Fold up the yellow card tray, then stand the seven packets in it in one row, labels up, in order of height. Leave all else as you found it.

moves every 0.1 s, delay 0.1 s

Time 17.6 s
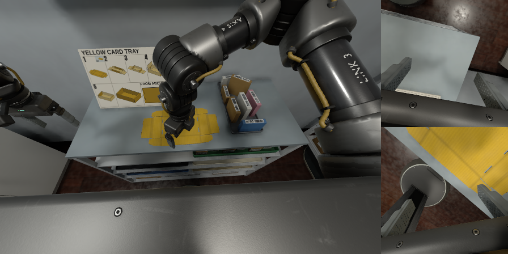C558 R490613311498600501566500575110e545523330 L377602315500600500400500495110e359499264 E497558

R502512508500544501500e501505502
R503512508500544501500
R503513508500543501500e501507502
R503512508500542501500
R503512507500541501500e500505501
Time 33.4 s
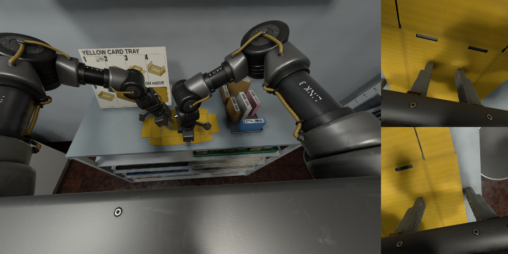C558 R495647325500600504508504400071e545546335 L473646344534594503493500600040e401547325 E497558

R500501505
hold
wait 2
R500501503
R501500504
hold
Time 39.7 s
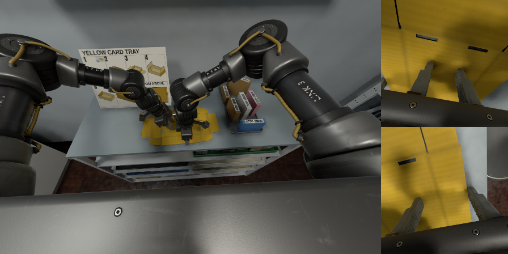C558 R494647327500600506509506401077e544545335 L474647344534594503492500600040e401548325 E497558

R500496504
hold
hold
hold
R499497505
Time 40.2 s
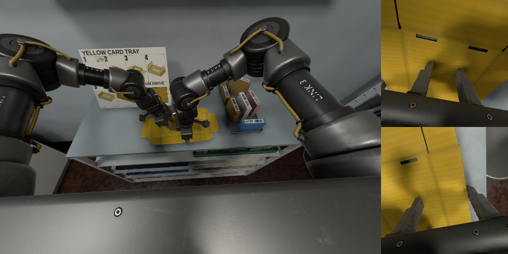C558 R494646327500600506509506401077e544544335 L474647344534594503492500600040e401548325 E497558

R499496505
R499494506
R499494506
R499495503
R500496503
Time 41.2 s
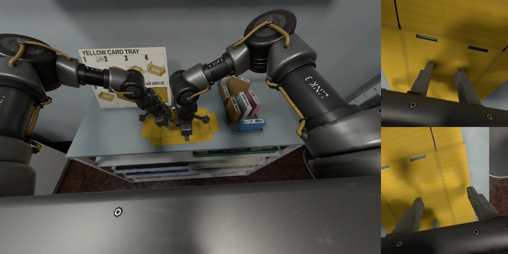C558 R493641330500600506508506401076e545541334 L474647344534594503492500600040e401548324 E497558

R500497505
R500497505
R500497505
R500497505
R499498505
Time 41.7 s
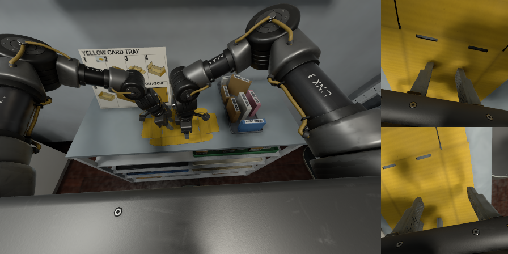C558 R493639332500600506508506401076e545538334 L474647344534594503492500600040e401548324 E497558

hold
R500499502
hold
hold
hold
R500501494502499502494 L500508499
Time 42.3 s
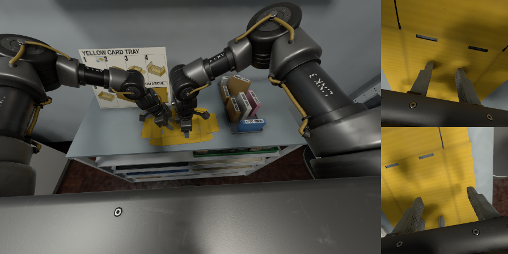C558 R493638332500600506508506401076e545538334 L474647344534594503492500600040e401548324 E497558

R500501487505499504500 L500507498
R500501482506499506500 L501506493
R501500481506499506500 L501506488
R501500481506499506500 L502506484
R501500481506498505500 L502506482
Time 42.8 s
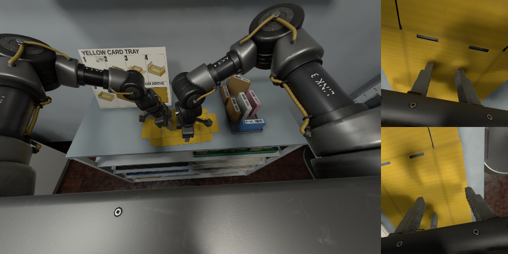C558 R493639324491599515509516402070e547538334 L474647341534594503492499600039e400548324 E497558

R500500481506498505500 L501507482
R500500480506499505500 L501507482
R500500480506499506500e486499497 L501507482e499503500
R500499481506499506500 L501507482
R501499482506499505500 L501507482
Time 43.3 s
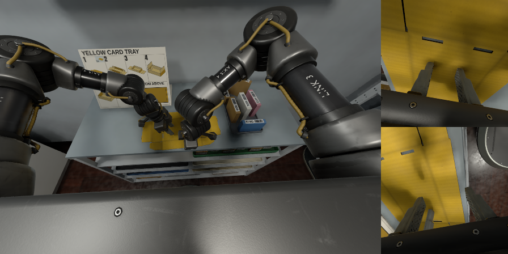C558 R493638315482595525509527404070e542539333 L475647335534594503492499600039e400548324 E497558

R501500482506499505500 L501507483
R500504489504499503500 L501508487
R500509497 L500509492
R500513502
R500513503
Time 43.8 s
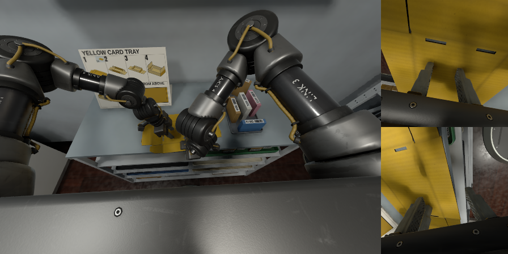C558 R494640309476592531509534406070e535541332 L475647331534594503492499600039e399548324 E497558

R500513502 L500509496
R500512502
R500513502
R500512503
R500508502
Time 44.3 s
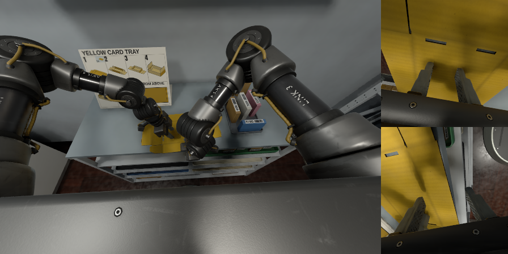C558 R493646310476592531509534406070e537548333 L475647331534594503492499600039e399548324 E497558

hold
hold
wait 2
L500506496
L500503497
L500500497
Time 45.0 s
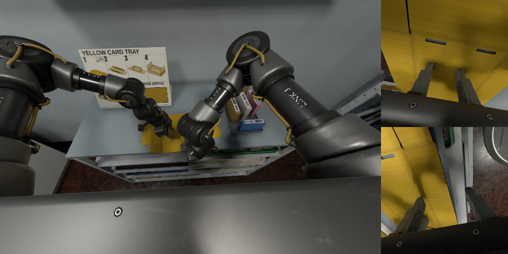C558 R493648311476592531509534406070e538550333 L475647330534594503492499600039e399548323 E497558

L500498499
L499497506
L499498513
L499499517
L499500516
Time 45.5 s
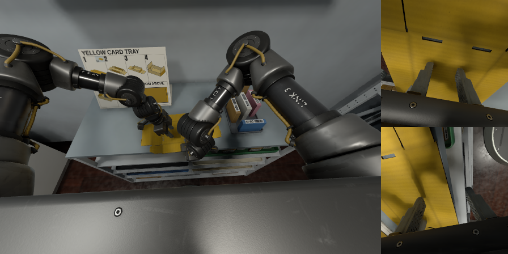C558 R493648311476592531509534406070e538550333 L475646333534594503493500600040e399547323 E497558

L499502510e503499501
L499505503
L500506500
L500506500
L500507500
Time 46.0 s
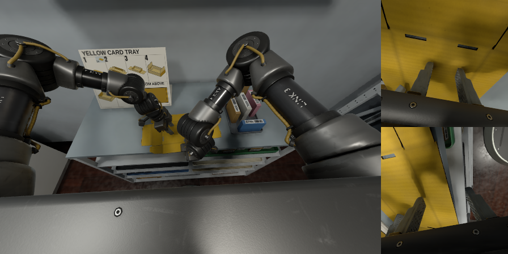C558 R493648311476592531509534406070e538551333 L474647337534594503493500600040e400548324 E497558

L500507499
L500507497
L500507495
L500508493
L501508490
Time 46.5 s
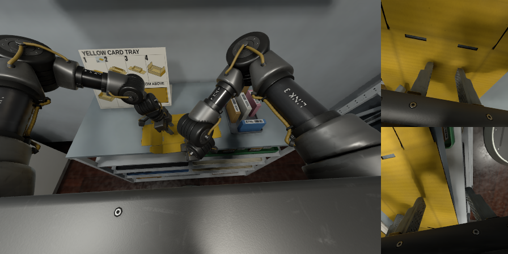C558 R493649310476592531509534406070e538551333 L474647337534594503493499600039e399548324 E497558

L501508488499500500500
L501508489
L501508489
L501508490
L501508489
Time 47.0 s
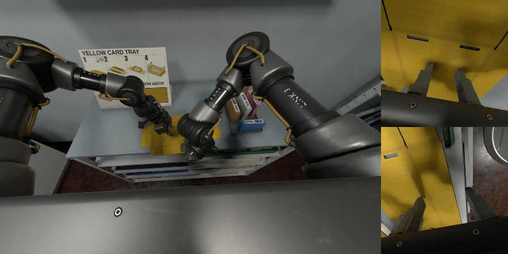C558 R493649311476592531509534406070e538551333 L474647334534594503492499600039e399548323 E497558

L501509489
L501509492
L501510496
hold
hold
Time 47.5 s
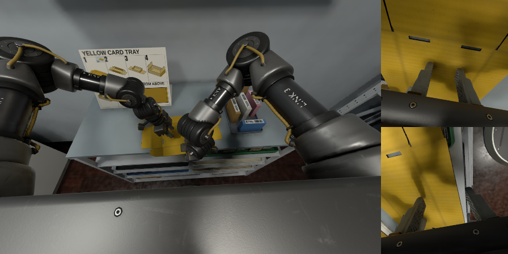C558 R493649311476592531509534406070e538551333 L475647332534594503493499600039e399549324 E497558

R501500503500499500500
R501500505
R501501506500498500500
R501501506
R501500506500498500500
R500500506
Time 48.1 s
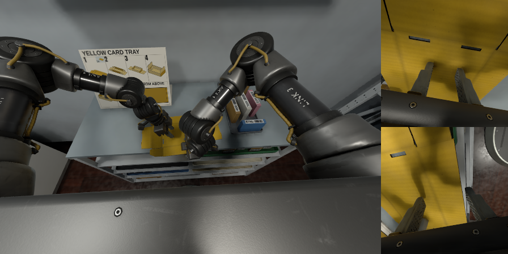C558 R494649313476592531511534407070e542551334 L475647332534594503493499600039e399549324 E497558

R500500504
R500499503
R500497503
R500496503
R500495503
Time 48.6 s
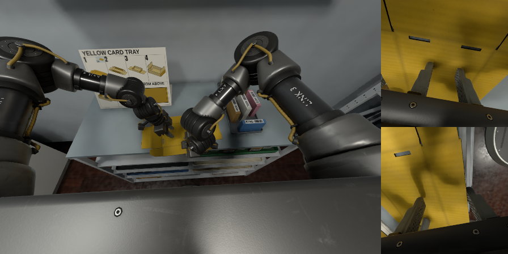C558 R494648314475592530512534407071e543550335 L475647332534594503492499600039e399549324 E497558

R500494504
R500493504
R500493504
R500493505
R500493505
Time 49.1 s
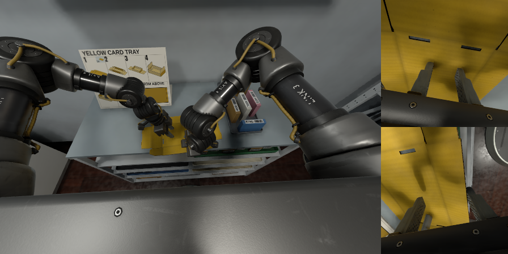C558 R494645314475592530512534407071e543548335 L475647332534594503492499600039e399549324 E497558

R499492506
R499492506
R499493507
R499494507
R499494508
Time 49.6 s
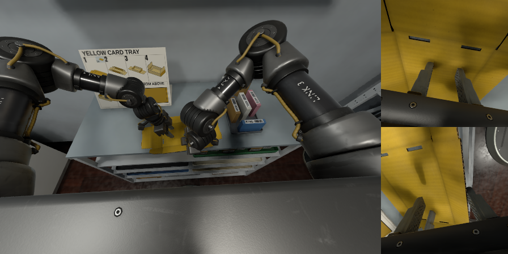C558 R494642316475592530513534407071e545545335 L475647332534594503492499600039e399549324 E497558

R498494508
R498494509
R498495509
R499496508
hold
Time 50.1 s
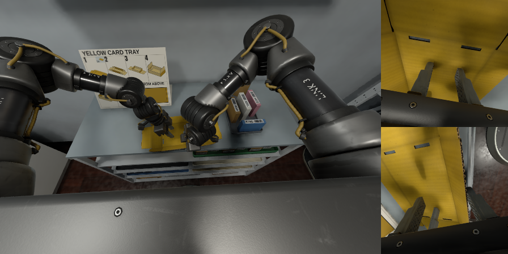C558 R493640317476592530513533407071e546543335 L475647332534594503492499600039e399549324 E497558

R499500505
hold
hold
R499498507
R499496509
R498495511
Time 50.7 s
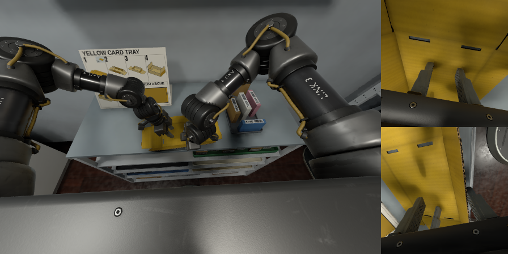C558 R493639319475592530513534407071e548542335 L475647332534594503492499600039e399549324 E497558

R498495510
R499496510
R499496509
R499497510e504495500
R499497511
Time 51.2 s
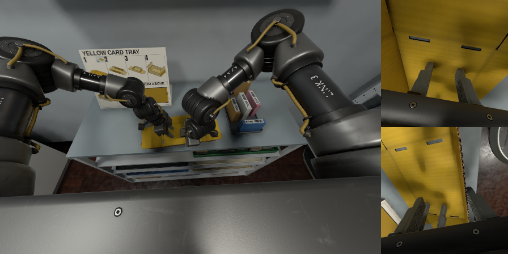C558 R493637322475592530513534407071e550540335 L475647332534594503492499600039e399549324 E497558

R499498512
R499499511
R499500511
R499501510
R499502510
